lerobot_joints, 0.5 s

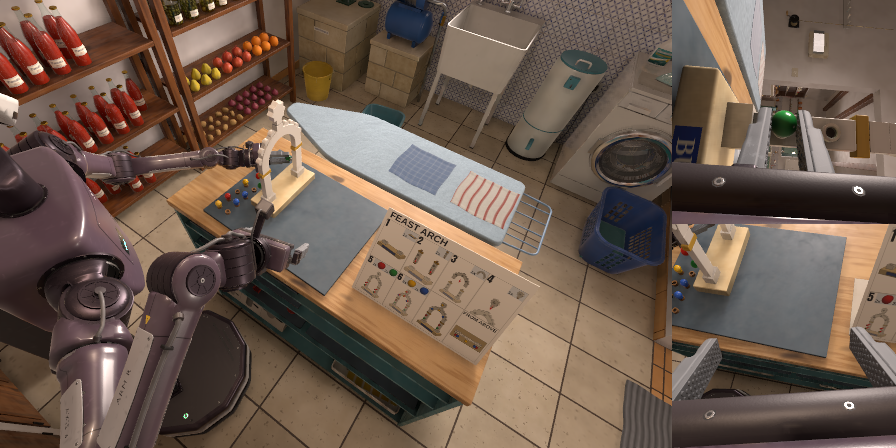R joints 59 105 -21 138 -61 25 -67, 412 -253 372, 58 41 -71, 57 -82 0, 110. L joints 21 35 -28 73 -9 19 -52, 703 217 98, 86 -51 0, 0 0 100, 20. Torso joints 780. Base. Camera 254 -610 968, 39 44 -81, 80 -60 6
{"right_j1.pos": 59.4, "right_j2.pos": 104.6, "right_j3.pos": -21.2, "right_j4.pos": 137.8, "right_j5.pos": -61.3, "right_j6.pos": 25.3, "right_j7.pos": -67.2, "right_grip.pos": 100, "left_j1.pos": 21.1, "left_j2.pos": 35.3, "left_j3.pos": -27.8, "left_j4.pos": 73.3, "left_j5.pos": -9.2, "left_j6.pos": 19.2, "left_j7.pos": -52.3, "left_grip.pos": 18, "t1.pos": 779.8, "forward.pos": 0.0, "left.pos": 0.0, "turn_left.pos": 0.0}

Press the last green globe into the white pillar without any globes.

{"right_j1.pos": 59.5, "right_j2.pos": 104.6, "right_j3.pos": -21.3, "right_j4.pos": 137.7, "right_j5.pos": -61.2, "right_j6.pos": 25.3, "right_j7.pos": -67.3, "right_grip.pos": 100, "left_j1.pos": 21.4, "left_j2.pos": 35.0, "left_j3.pos": -28.1, "left_j4.pos": 73.3, "left_j5.pos": -9.2, "left_j6.pos": 18.5, "left_j7.pos": -52.5, "left_grip.pos": 0, "t1.pos": 779.8, "forward.pos": 0.0, "left.pos": -0.1, "turn_left.pos": 0.0}
